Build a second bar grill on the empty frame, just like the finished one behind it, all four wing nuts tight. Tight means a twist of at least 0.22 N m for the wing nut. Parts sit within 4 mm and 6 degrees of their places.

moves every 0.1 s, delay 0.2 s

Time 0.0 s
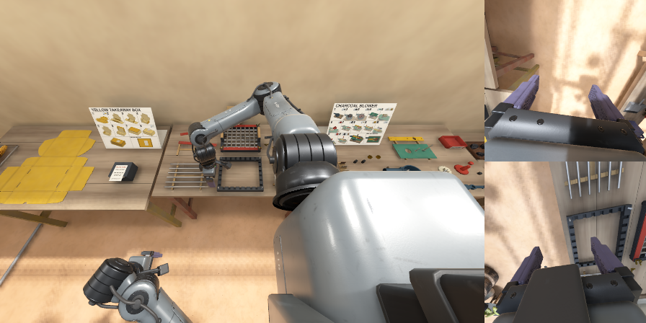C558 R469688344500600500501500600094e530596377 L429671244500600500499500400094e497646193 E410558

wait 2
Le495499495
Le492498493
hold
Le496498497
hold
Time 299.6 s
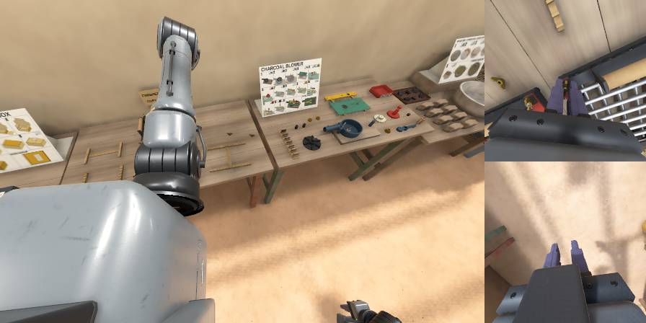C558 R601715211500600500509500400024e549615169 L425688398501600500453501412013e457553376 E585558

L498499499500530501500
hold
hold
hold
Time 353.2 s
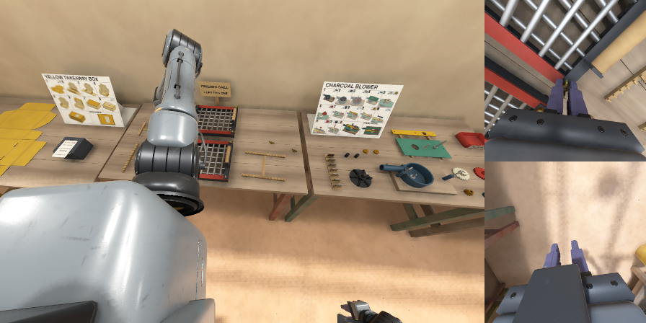C558 R599709211500600500510500400024e547609169 L414682405500600500410500457013e455555376 E585558

hold
hold
L500498500
Le498495499
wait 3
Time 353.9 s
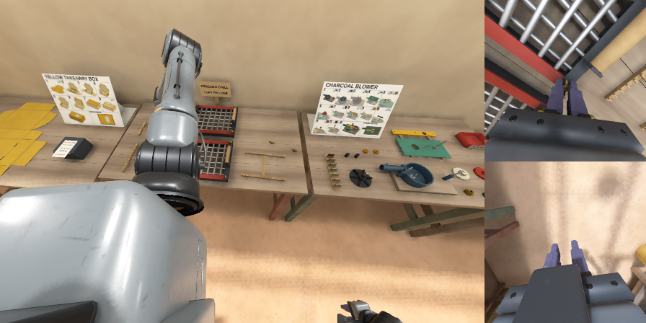C558 R599709211500600500510500400024e547609169 L414682405500600500410500457013e454554376 E585558

L500498500500500500531
hold
hold
hold
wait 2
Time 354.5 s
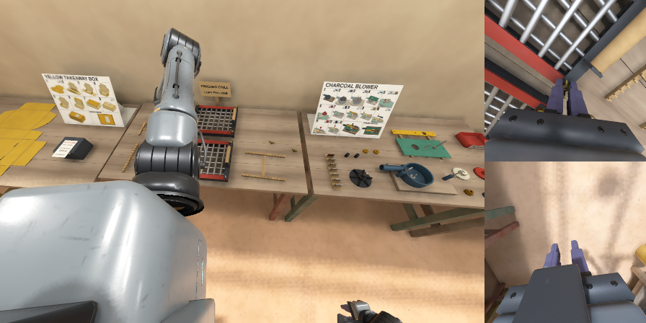C558 R599709211500600500510500400024e547609169 L414682405500600500410500457013e454554376 E585558

hold
hold
L500500499500496500500
L501501499500488500500
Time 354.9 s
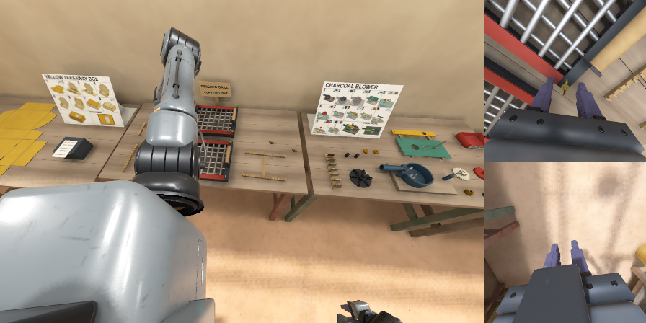C558 R599709211500600500510500400024e547609169 L414681405500600500410500457044e454554376 E585558

L501501499500475500500
L500500499500460500500
L500500500500450500500
L500500501500447500500
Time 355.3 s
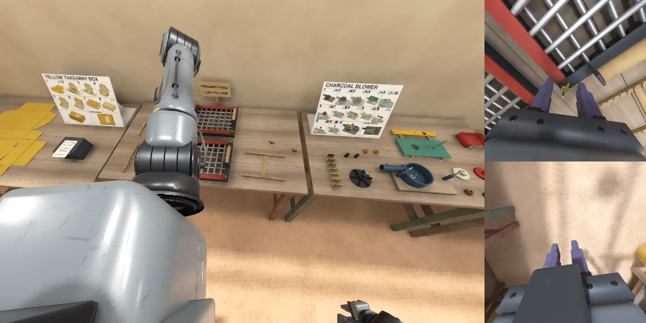C558 R599709211500600500510500400024e547609169 L414682405500600500420500440044e454554376 E585558

L500500501500446500500
L500499500500446500500
L500500500500446500500e491494498
L500500500500446500500
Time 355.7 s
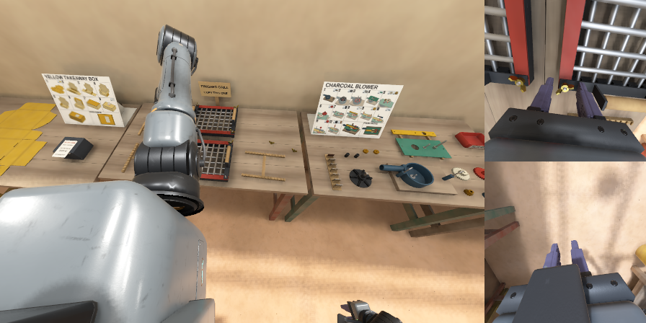C558 R599709211500600500510500400024e547609169 L414682405500600500486500401044e452552376 E585558

L500500500500447500500
L500500499500447500500
L500500500501446500500
L500500500501446500500
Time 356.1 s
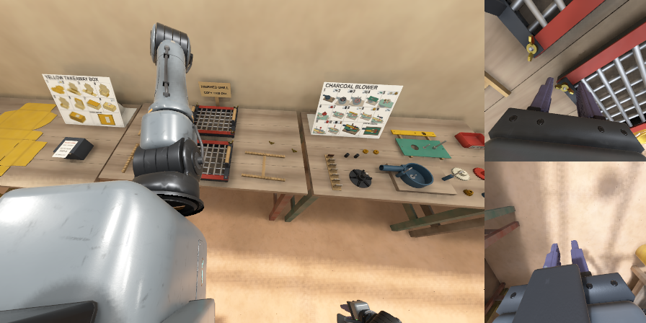C558 R599713209500600500509500400024e547613168 L415685405500600500562500422044e449554374 E585558

L500500500500447500500e487495496
L499500500500447500500e485495495
L499500500500446500500
L500500500500446500500
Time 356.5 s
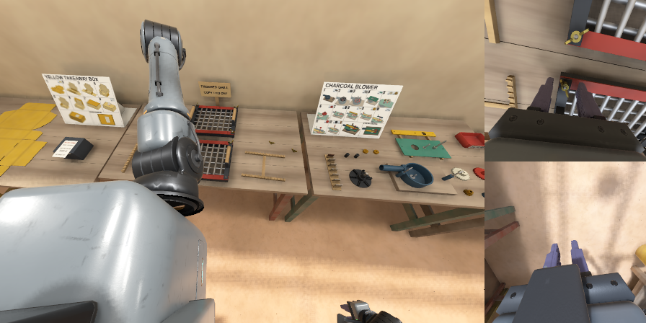C558 R599712209500600500509500400024e547613167 L415685404500600500600500502044e445552373 E585558

L500500500500447500500
L500500500500447500500
L500500500500446500500
L501500500500446500500
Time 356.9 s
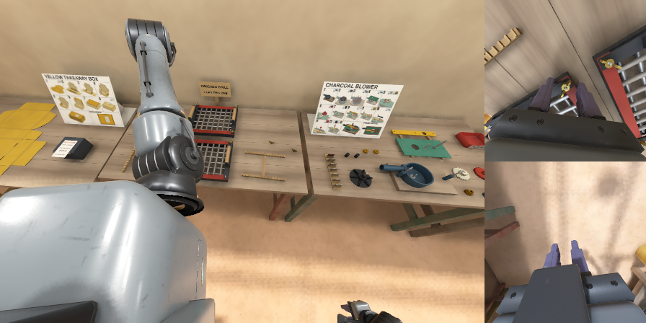C558 R599708211500600500509500400024e547609168 L413681405500600500566500575044e438546371 E585558

L500500500500447500500
L500499500500447500500
L500499500500446500500
L501500501500447500500
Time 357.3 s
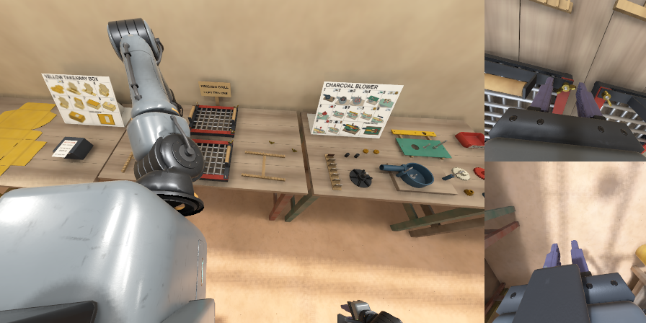C558 R599708211500600500510500400024e547609168 L414681404500600500490500600044e430545368 E585558

L500500501500447500500
L500500501500446500500
L500500500500446500500
L500500500500447500500
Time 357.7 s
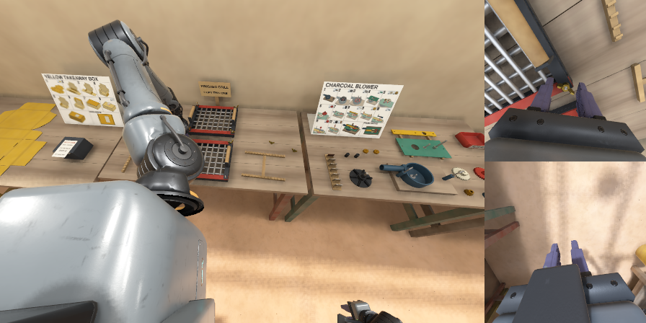C558 R599708211500600500510500400024e547609168 L414681405500600500420500561044e422546364 E585558

L500500500500447500500
L500500501500447500500
L500500500500459500500e480514487
L500500499500480500500
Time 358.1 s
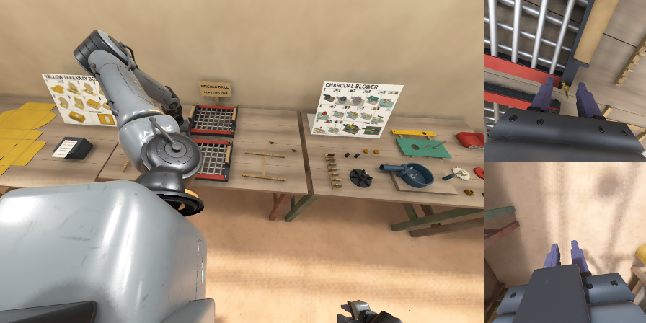C558 R599708211500600500510500400024e547609168 L414681405500600500401500483044e413550359 E585558

hold
hold
L500500501500501500460
L499500500500500500460
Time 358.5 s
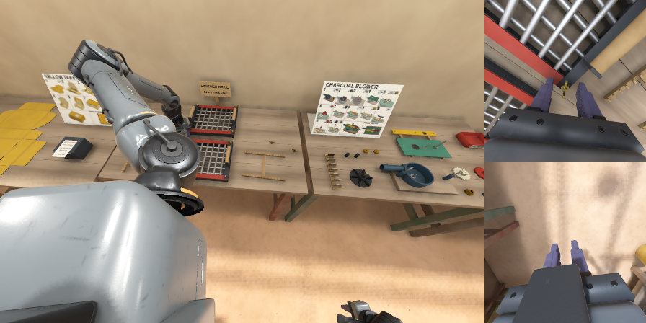C558 R599708211500600500510500400024e548609168 L414681405500600500410500457044e407553356 E585558

L500500500500500500460
L500500500500500500461
hold
hold
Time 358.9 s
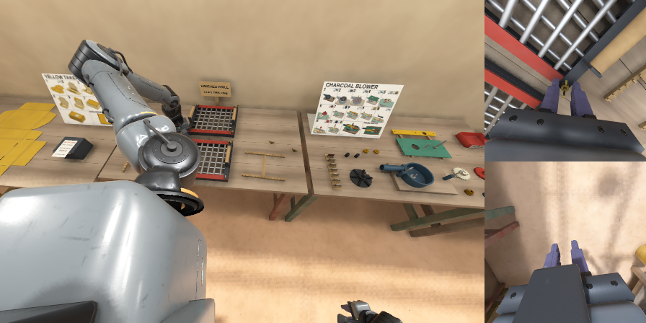C558 R599708211500600500510500400024e547609168 L414681405500600500410500457025e407553356 E585558

hold
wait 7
L500501500500522500500
L500501500500544500500
L500501500500551500500
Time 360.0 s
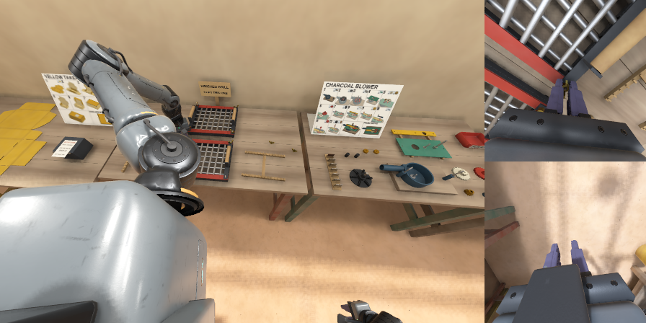C558 R599708211500600500510500400024e547609168 L414681405500600500408500461013e407553356 E585558

L500500500500552500500
L500500500500552500500
L500500500500552501500
L501500500500551501500
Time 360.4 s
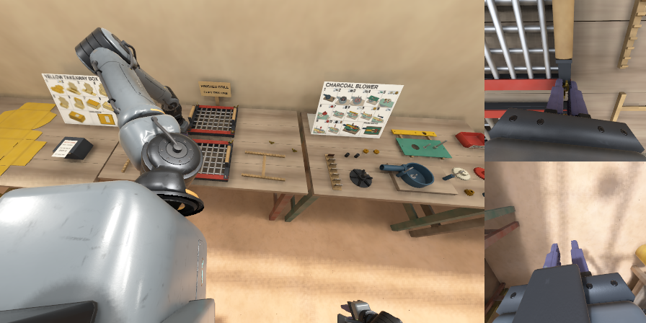C558 R599708211500600500510500400024e547609168 L414681405500600500404500527013e414549360 E585558

L501500500500551500500
L501500500500552500500
L501500500500552500500
L501500500500551500500
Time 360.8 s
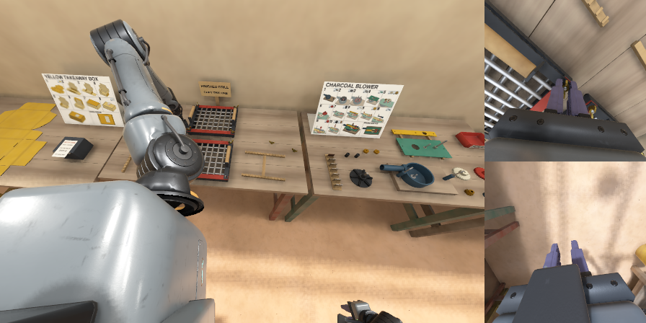C558 R599708211500600500510500400024e548609168 L414681405500600500460500592013e422546365 E585558

L501500500500551500500
L501500500500551500500
L501500500500551501500
L501500500500551501500
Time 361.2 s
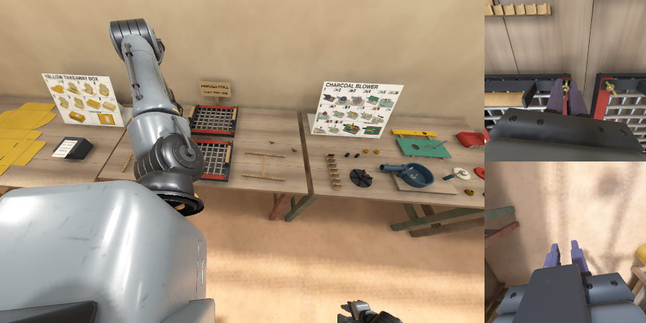C558 R599708211500600500510500400024e548609168 L413681405500600500527500596013e431545369 E585558

L501500499500552500500
L501500499500552500500
L501500499499551500500
L501500499499551500500
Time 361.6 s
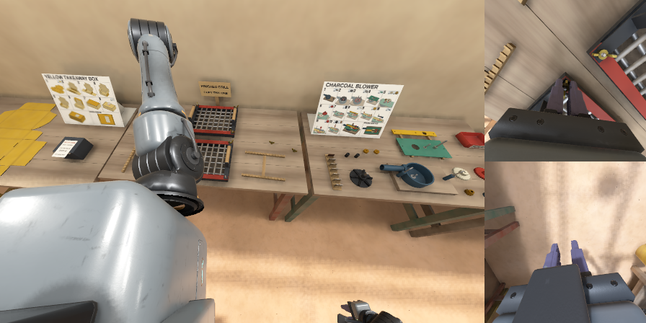C558 R599708211500600500510500400024e548609168 L413681405500600501592500540013e439546372 E585558

L501500499500552500500
L501500499500552500500
L500500499499551500500
L500500499499551500500
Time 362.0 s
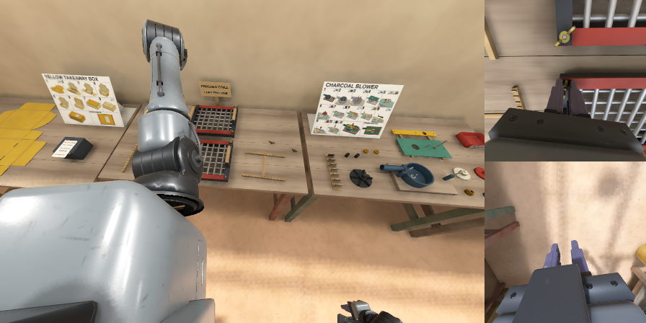C558 R599708211500600500510500400024e548609168 L414681405500600501593500463013e445548374 E585558

L500500499500551500500
L500500499500551500500
L500500499500552501500
L500500499500552501500e504501501
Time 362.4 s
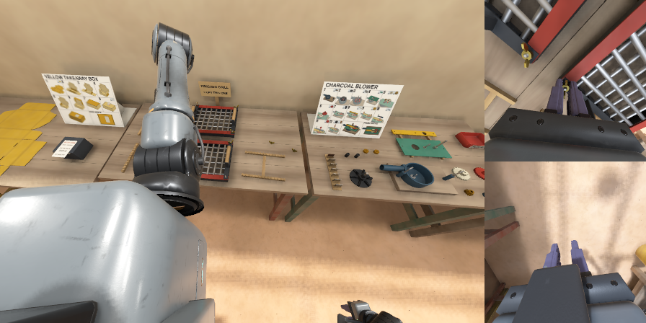C558 R599708211500600500510500400024e547609168 L414681405500600500540500409013e450551375 E585558

L500500499500551500500
L500500499500551500500
L500500499500552501500
L500500499499552501500
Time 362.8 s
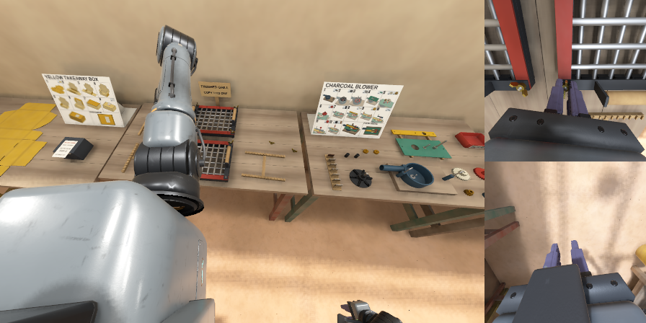C558 R599709211500600500510500400024e547609169 L414682405500600501464501407013e452553376 E585558

L500500499499548500500
L500500499499529500500
L500500499500510500500
hold
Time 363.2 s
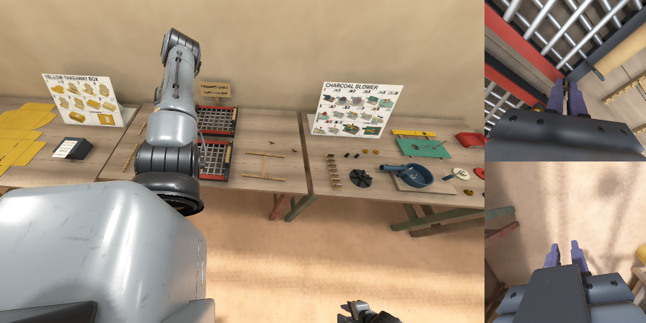C558 R599709211500600500510500400024e547609169 L414682405500600500414500449013e454554376 E585558

hold
L500500499500499500531
hold
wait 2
L500500501
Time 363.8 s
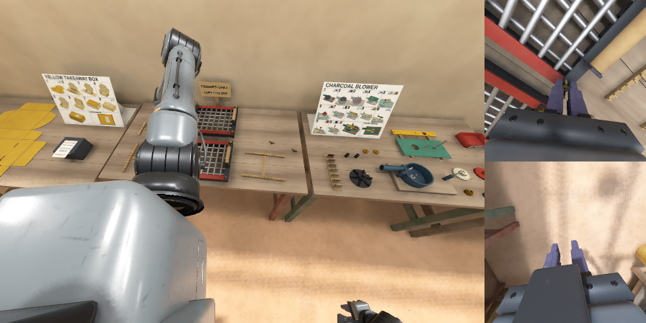C558 R599709211500600500510500400024e547609168 L414682405500600501409500458013e454554376 E585558

hold
L500500501500499500500
L500500500500492500500
L500501500500483500500
